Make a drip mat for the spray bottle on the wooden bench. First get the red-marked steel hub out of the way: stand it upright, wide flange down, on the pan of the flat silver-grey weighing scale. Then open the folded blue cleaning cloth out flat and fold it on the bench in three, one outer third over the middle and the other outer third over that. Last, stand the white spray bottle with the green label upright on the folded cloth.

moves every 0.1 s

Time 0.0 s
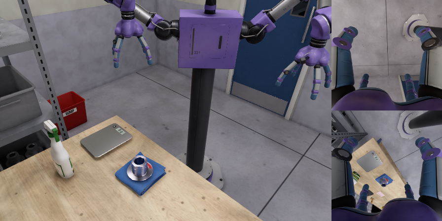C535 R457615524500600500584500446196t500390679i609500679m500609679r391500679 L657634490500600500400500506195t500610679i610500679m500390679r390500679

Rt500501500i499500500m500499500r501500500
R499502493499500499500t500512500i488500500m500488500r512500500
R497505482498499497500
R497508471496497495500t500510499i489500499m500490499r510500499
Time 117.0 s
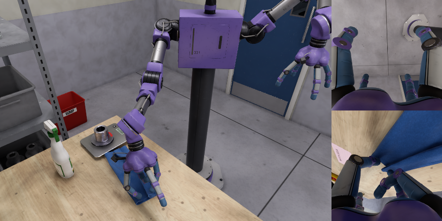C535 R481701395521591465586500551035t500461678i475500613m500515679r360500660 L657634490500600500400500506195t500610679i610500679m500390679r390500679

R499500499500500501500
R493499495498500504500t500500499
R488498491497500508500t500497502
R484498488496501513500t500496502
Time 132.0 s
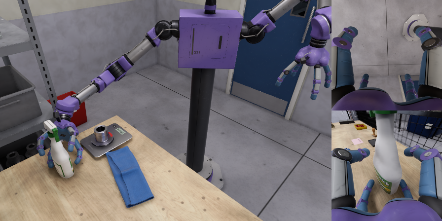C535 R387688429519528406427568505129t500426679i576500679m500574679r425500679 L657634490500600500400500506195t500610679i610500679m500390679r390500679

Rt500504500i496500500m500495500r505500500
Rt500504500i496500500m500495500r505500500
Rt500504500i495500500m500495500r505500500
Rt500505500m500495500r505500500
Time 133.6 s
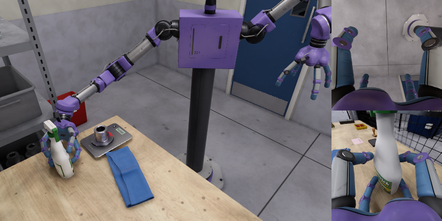C535 R387688429519528406427568505108t500438678i552500679m501565679r446500679 L657634490500600500400500506195t500610679i610500679m500390679r390500679

Ri494500500
Ri494500499
Rt500503500i494500498m499494499r505500499
Rt500512498i482500494m499481496r518500496
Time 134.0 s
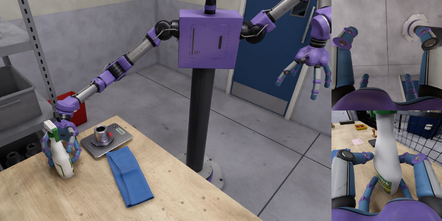C535 R387688429519527406427568505106t500438678i547500679m501564679r446500678 L657634490500600500400500506195t500610679i610500679m500390679r390500679

Rt500521495i471500488m499469492r529500490
Rt500522494i468499486m499469491r532502488
Ri471496487m498478494r528506489
Ri471494488m496482495r526508490
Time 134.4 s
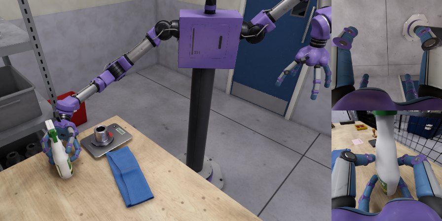C535 R387688429519527406427568505085t500446678i542503677m503551676r453494677 L657634490500600500400500506195t500610679i610500679m500390679r390500679

Ri472493488m495483495r526509490
Rr526510490
R500500500i472492488
R503489499500500500500
R507476498i472490488m494482495r526511490
R514465496i474486489
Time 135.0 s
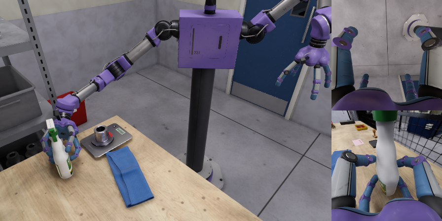C535 R388684428519528406427568505083t500449677i539507676m502551677r454495677 L657634490500600500400500506195t500610679i610500679m500390679r390500679

R522462494i476483489m495481494r526511489
R534473490499501500500i476482489r526512489
R544486487500502500500i476481489r526513489
R551493485500503500500i476480489m494481494
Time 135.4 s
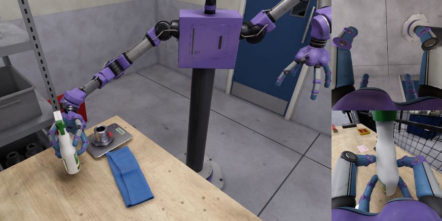C535 R402674424518528406427568507083t500449677i539506676m502551677r454496677 L657634490500600500400500506195t500610679i610500679m500390679r390500679

R552495485i477479489r526514489
R552496486499502499500
R551496485499502499500
R552495485499502500500i477478489m493482494r526516489
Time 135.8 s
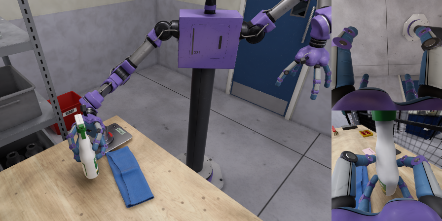C535 R423673417514528405427568509083t500448677i539505676m503551677r454496677 L657634490500600500400500506195t500610679i610500679m500390679r390500679

R552495485499502500500
R552496486500503500500
R551497486500503500500m491482494r525517488
R551496485499502500500
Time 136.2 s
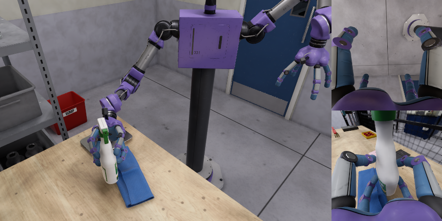C535 R445672410510528404428568512083t500448677i539505676m503551677r454496677 L657634490500600500400500506195t500610679i610500679m500390679r390500679

R550497485499502500500r526518488
R544504488
R536509491500501500500m490482494r526519488
R525515494
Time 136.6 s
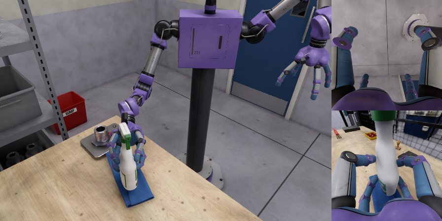C535 R463674404507528404428568514083t500449677i539505676m503551677r454496677 L657634490500600500400500506195t500610679i610500679m500390679r390500679

R517515495
R509510498
hold
Rm489481494r526520488
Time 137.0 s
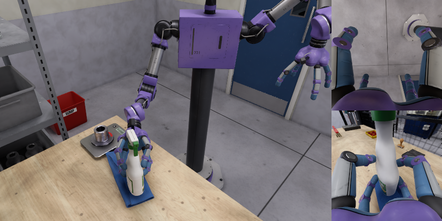C535 R468678403507528404428568514083t500449677i539505676m503551677r454496677 L657634490500600500400500506195t500610679i610500679m500390679r390500679

hold
R500500501500499499500
R500505500500497498500
R499509500500495498500m488481494
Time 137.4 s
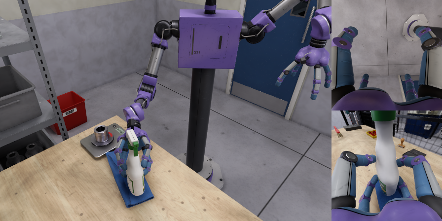C535 R468679403509528404428569513083t500449677i539505676m503551677r454496677 L657634490500600500400500506195t500610679i610500679m500390679r390500679

R499510500500496498500
R500508501500498499500
R500505501
Rm487481494
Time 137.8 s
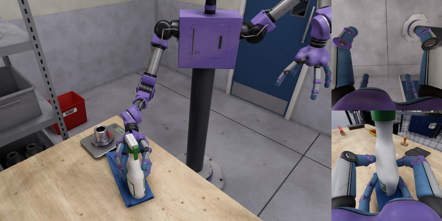C535 R468683403514528405429570510083t500449677i539505676m503551677r454496677 L657634490500600500400500506195t500610679i610500679m500390679r390500679

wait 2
R500501500
Rt500514495m486481494
R500501501
R500501501
